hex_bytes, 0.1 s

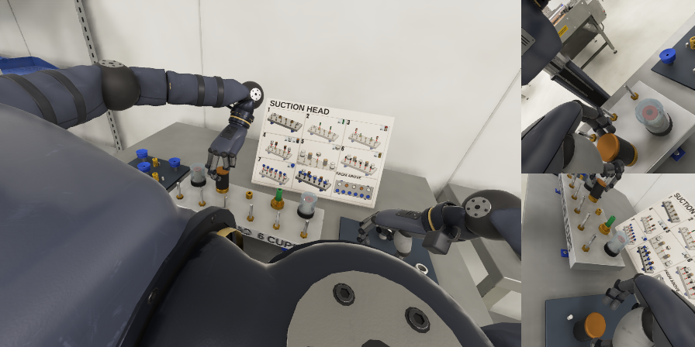R 290 406 332, 0 100 0, -52 0 85, 48, tips 15 16 125, 24 78 126, 7 78 126, -10 41 66, -21 39 60. L -79 372 556, 0 100 0, 50 0 86, 37, tips 15 -21 124, 24 -72 126, 6 -73 125, -10 -43 56, -22 -41 51. Base. Camera 489, 5 55 83, 100 -8 0

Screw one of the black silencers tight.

80080080080080080081080080080080080080080080080080080080080080080080080080080080080087580080080080080080080080C80180081A80D80D80D833800800800
